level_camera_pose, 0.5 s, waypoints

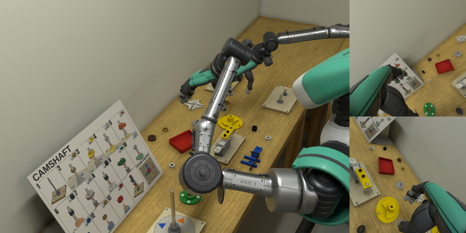R 205 912 1453, 1 100 0, -100 1 4, 45, tips 15 17 124, 23 77 125, 6 78 125, -10 40 66, -21 39 59. L 57 727 1106, 0 100 0, 83 0 -55, 96, tips 15 12 123, 21 -106 124, 4 -106 125, -13 -107 122, -28 -104 102. Base. Camera 1059, -3 57 82, 100 4 0
R551728613501600500400501504045t500500500i500500500m500500500r500500500l500500500 L514682526500600500583500445096t500500500i500500500m500500500r500500500l500500500 B500500500

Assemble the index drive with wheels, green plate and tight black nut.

R544739610500600500401500489049t500497500i500502500m500501500l499500500
